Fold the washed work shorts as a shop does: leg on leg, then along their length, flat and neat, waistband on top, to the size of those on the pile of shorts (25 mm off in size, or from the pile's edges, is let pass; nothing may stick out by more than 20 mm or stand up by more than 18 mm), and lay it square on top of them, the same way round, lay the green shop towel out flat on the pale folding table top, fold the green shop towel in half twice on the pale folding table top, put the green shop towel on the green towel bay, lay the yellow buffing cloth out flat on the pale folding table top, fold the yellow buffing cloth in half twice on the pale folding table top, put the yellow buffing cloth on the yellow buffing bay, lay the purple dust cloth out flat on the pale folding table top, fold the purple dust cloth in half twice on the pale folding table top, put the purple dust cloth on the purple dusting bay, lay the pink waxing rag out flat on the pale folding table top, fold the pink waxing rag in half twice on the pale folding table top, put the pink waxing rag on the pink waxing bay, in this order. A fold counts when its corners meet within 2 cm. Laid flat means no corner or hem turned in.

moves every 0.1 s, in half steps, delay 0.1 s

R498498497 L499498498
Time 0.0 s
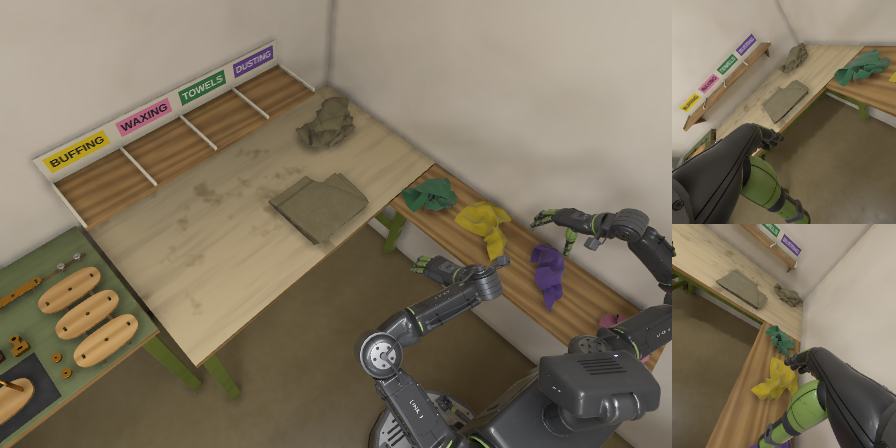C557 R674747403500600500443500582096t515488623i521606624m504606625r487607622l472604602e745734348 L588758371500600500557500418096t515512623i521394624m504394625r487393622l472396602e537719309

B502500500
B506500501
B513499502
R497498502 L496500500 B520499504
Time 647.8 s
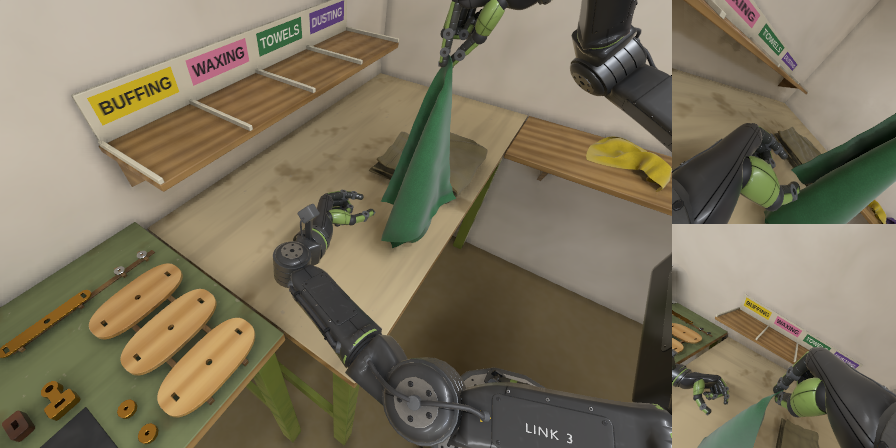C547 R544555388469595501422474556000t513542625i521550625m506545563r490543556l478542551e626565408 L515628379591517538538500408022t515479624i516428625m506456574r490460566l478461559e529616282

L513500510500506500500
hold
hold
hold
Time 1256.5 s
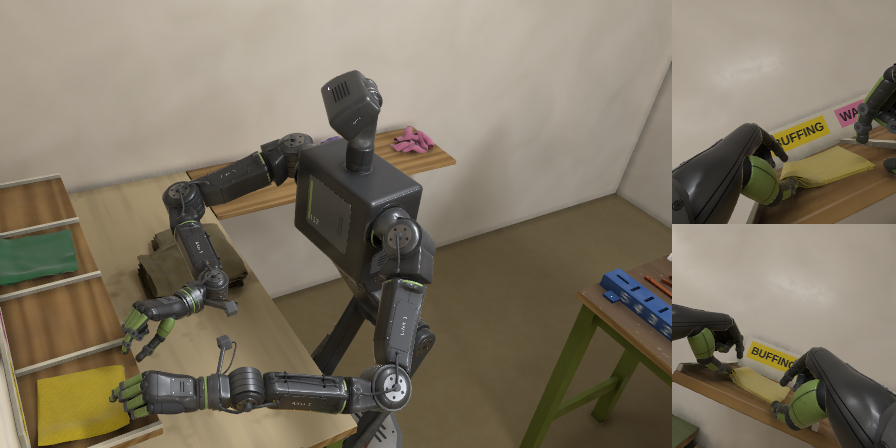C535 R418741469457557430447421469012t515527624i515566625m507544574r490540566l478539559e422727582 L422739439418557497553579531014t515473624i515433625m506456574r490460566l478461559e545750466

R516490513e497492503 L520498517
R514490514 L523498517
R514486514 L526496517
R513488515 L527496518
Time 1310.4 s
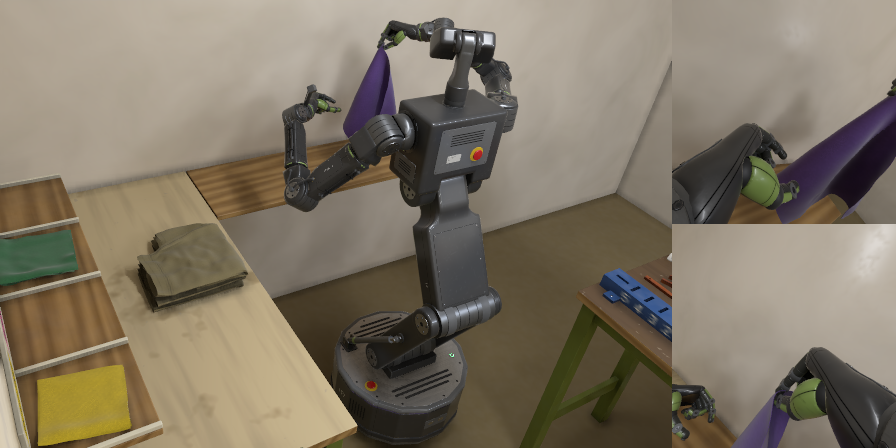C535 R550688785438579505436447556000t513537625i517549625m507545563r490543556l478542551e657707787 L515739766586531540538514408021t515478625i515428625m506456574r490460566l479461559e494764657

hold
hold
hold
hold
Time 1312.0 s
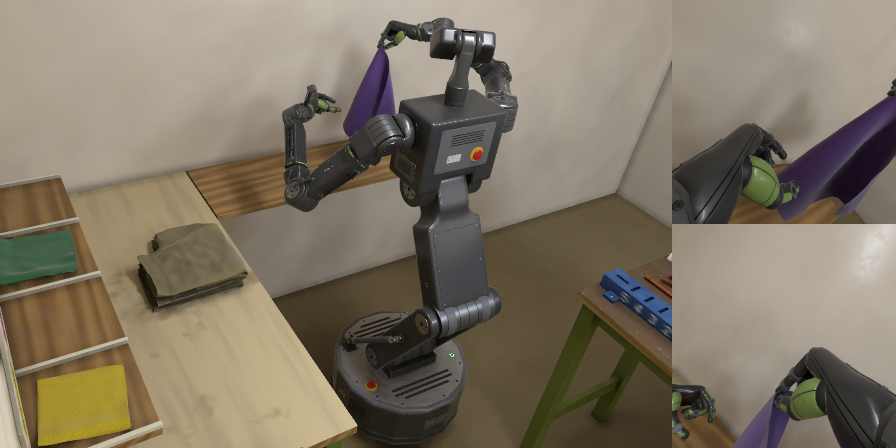C535 R550688785438579505436447556000t513537625i517549625m507545563r490543556l478542551e657707787 L515739766586531540538514408021t515478625i515428625m506456574r490460566l479461559e494764657

hold
hold
hold
hold
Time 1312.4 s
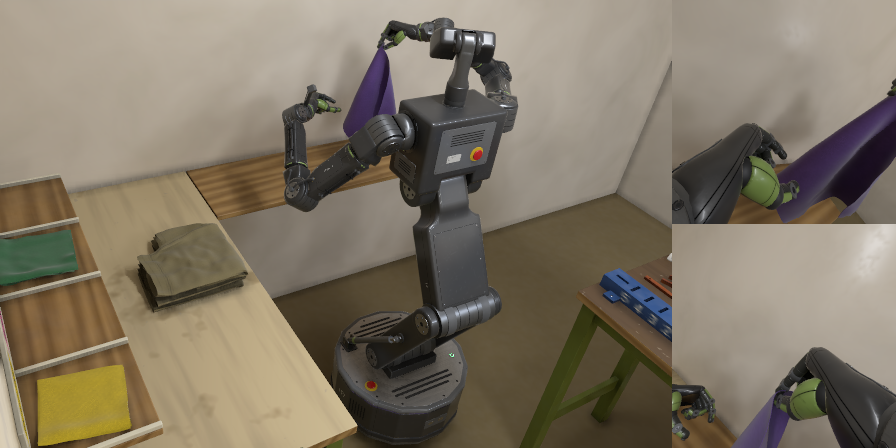C535 R550688785438579505436447556000t513537625i517549625m507545563r490543556l478542551e657707787 L515739766586531540538514408021t515478625i515428625m506456574r490460566l479461559e494764657

hold
hold
hold
hold
hold
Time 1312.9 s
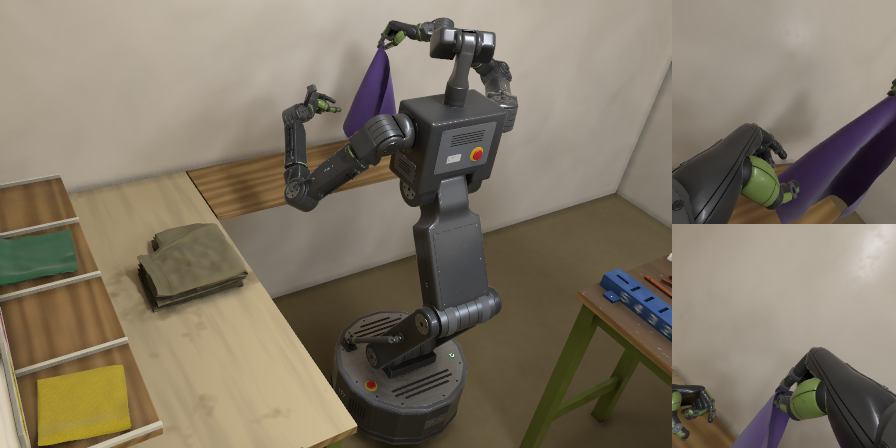C535 R550688785438579505436447556000t513537625i517549625m507545563r490543556l478542551e657707787 L515739766586531540538514408021t515478625i515428625m506456574r490460566l479461559e494764657

hold
hold
hold
hold
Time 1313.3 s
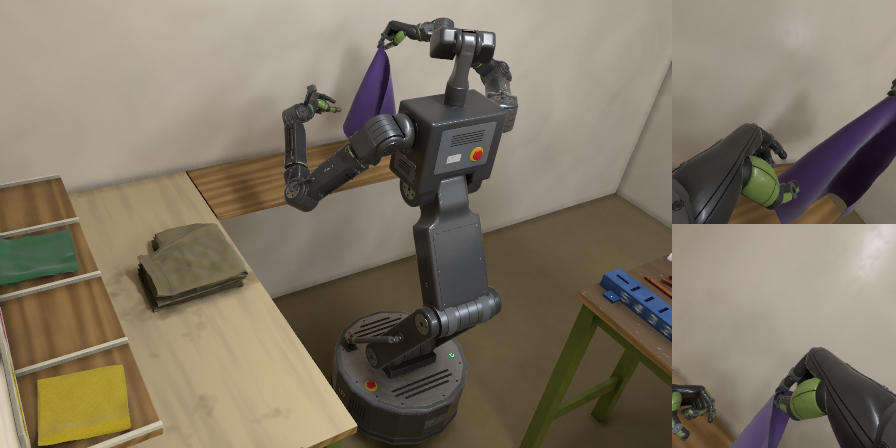C535 R550688785438579505436447556000t513537625i517549625m507545563r490543556l478542551e657707787 L515739766586531540538514408021t515478625i515428625m506456574r490460566l479461559e494764657

hold
hold
L513500487500498500500t500496500i500504501
L524504476500496497500
L537508466500494497500t500498500i500501500
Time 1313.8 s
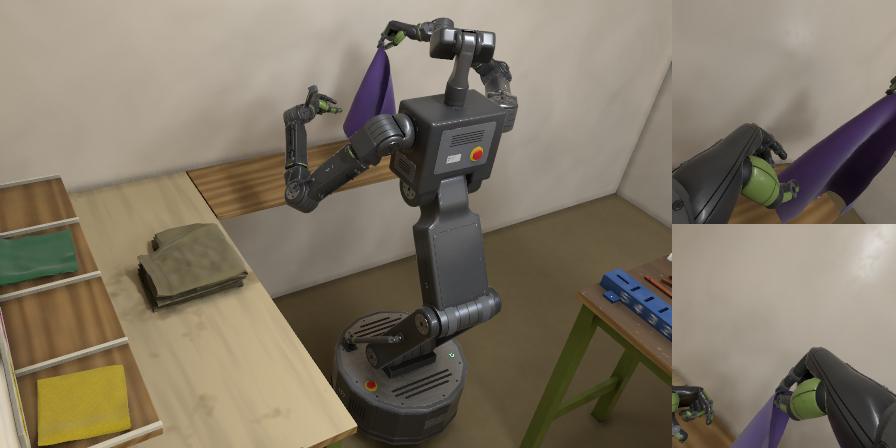C535 R550688785438579505436447556000t513537625i517549625m507545563r490543556l478542551e657707787 L517739764586531541539514409018t515476625i515430626m506456574r490460566l479461559e494764656

R503498497 L548512463500492497500t500499500i500502500
L555514467500490494500
L559514474501488493500i500501500
L561512484501490496500
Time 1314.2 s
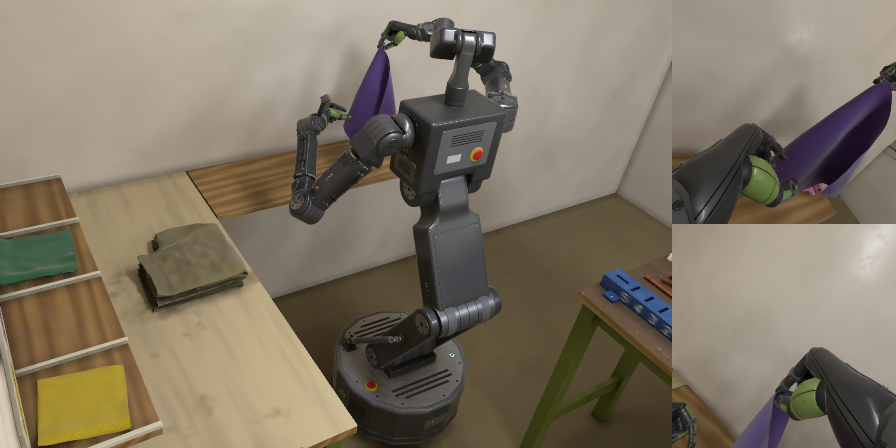C535 R550688785438579505436447556000t513537625i517549625m507545563r490543556l478542551e657707787 L528742757583527548546512412016t515475625i515432626m506456574r490460566l479461559e501769645

L561510493500492497500
L565510502499494496500
L567510512499494496500
L565510519500494497500
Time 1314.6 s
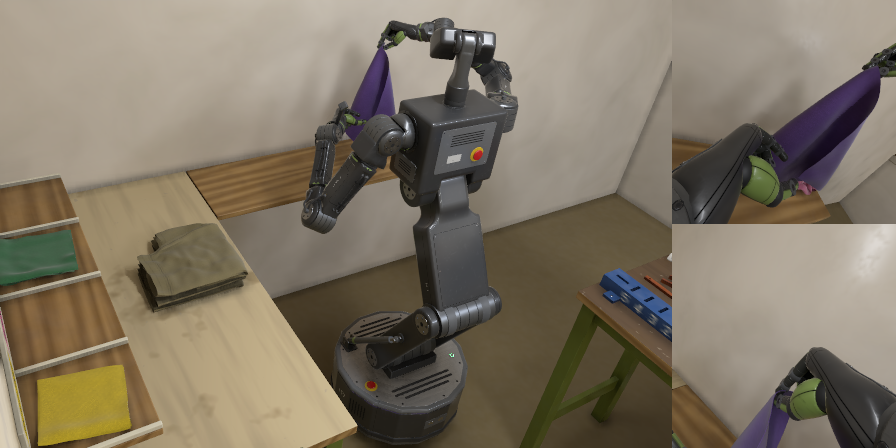C535 R550688785438579505436447556000t513537625i517549625m507545563r490543556l478542551e657707787 L540745757582525552551511415016t515475625i515432626m506456574r490460566l479461559e508774645

L564512524
L555512527500498500500
L547512527
L537510522
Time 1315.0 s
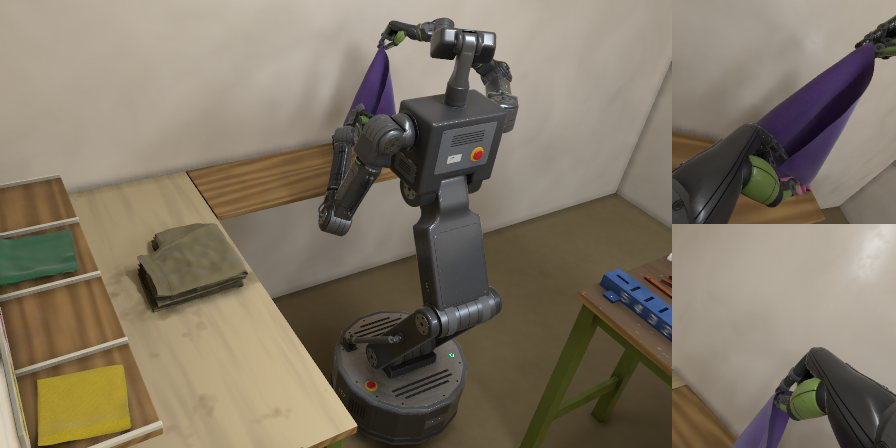C535 R551688785438579505436447556000t513537625i517549625m507545563r490543556l478542551e657707787 L554748764580524554553510416016t515475625i515432626m506456574r490460566l479461559e523782653

L527508518
L514502508
hold
hold
